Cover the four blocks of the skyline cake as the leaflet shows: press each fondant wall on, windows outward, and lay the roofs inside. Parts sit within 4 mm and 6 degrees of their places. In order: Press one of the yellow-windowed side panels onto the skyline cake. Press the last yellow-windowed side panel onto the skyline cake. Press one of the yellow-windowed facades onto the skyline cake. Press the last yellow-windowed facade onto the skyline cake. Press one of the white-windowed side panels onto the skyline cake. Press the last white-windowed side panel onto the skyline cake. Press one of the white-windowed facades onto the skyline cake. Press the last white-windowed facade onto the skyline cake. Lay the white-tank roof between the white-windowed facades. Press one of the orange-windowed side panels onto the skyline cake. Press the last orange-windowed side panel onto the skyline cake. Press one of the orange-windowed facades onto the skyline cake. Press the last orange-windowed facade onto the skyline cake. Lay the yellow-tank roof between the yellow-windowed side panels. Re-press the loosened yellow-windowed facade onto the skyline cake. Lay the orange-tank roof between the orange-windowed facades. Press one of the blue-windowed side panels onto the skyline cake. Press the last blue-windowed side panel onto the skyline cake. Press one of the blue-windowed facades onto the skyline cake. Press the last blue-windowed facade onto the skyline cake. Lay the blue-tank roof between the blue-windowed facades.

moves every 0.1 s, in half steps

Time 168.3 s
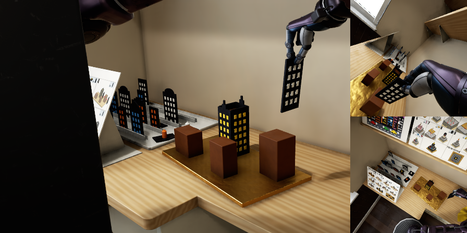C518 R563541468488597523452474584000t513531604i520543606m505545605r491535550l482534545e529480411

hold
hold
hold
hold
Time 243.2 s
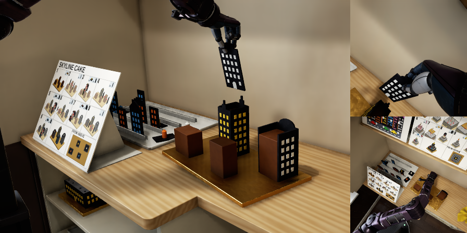C518 R534542518520597515575474561000t513533605i520546605m505545605r491534550l482534545e468470458

B466529439
B472523451
B480517465
B490509481
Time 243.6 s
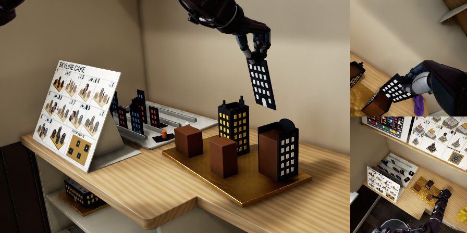C518 R543542476523597512583474549000t513533605i520546605m505545605r491534550l482534545e468470428

hold
hold
hold
hold
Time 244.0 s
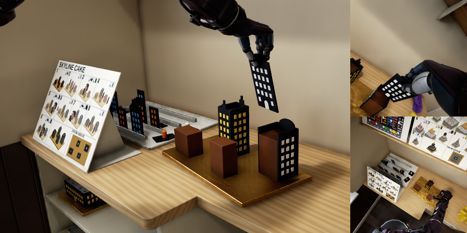C518 R543542476523597511584475549000t513533605i520546605m505545605r491534550l482534545e468470426

hold
hold
hold
hold
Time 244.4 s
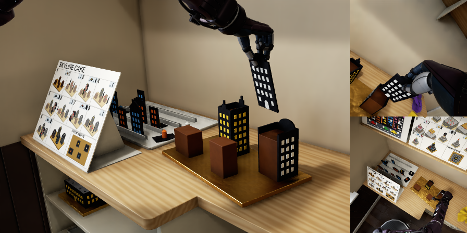C518 R543542474523597512584474548000t513533605i520546605m505545605r491534550l482534545e468470426

hold
hold
hold
hold
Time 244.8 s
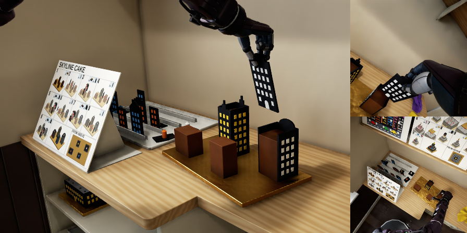C518 R543542475523597512584474548000t513533605i520546605m505545605r491534550l482534545e468470426

R489520496498492499500
R481544493498486499500
R480562491498484499500
R485568495501488498500
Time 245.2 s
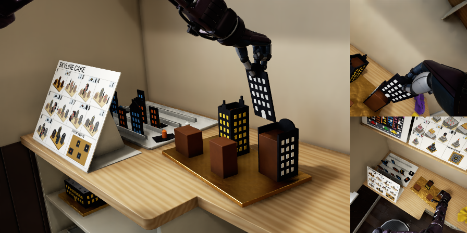C518 R541549473522597512580475554000t513533605i520546605m505545605r491534550l482534545e469476420

R489582500
R492596504
R495602502
R497598501
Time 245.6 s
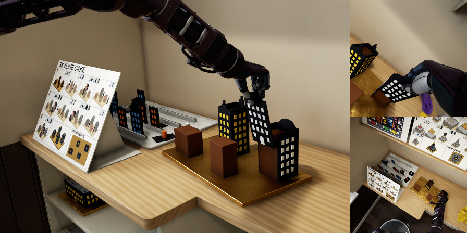C518 R540566473522597514578474556000t513533605i520546605m505545605r491534550l482534545e472495414

R498584499
R497566501
R496550501
R496536501
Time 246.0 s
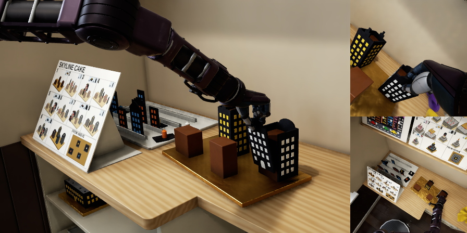C518 R540581473522597514578474556000t513533605i520546605m505545605r491534550l482534545e473509414

R496520501
R496506501
hold
hold
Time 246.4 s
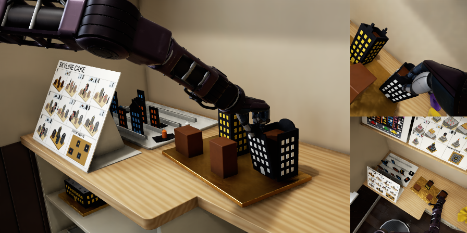C518 R540584473522597513578474556000t513533605i520546605m505545605r491534550l482534545e473512414

hold
hold
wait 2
R506494506497500501500
R515492512
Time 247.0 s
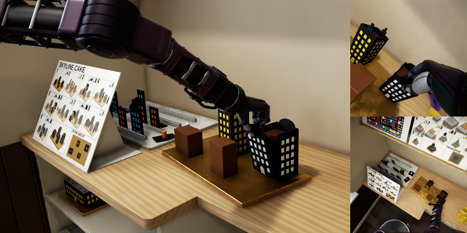C518 R541583473522597513579474556000t513533605i520546605m505545605r491534550l482534545e473511415

R522492516
R524498517
R522500516
R517504512501500498500
